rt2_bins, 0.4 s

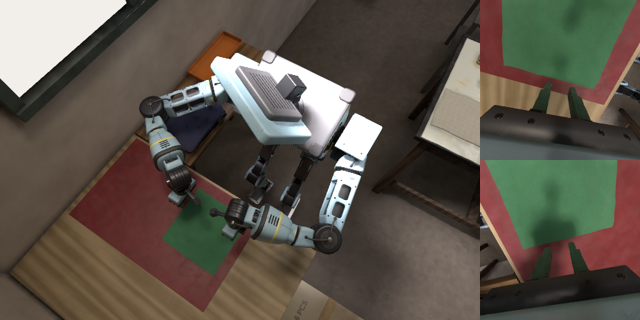R 513 -204 90, 11 0 -99, 99 3 11, 33. L 506 33 88, 10 0 -99, -99 -3 -10, 33. Base. Camera 748 224 1364, -36 -24 -90, -55 83 0

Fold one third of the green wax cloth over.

0 128 128 128 128 128 128 178 128 128 128 128 128 128 179 175 128 128
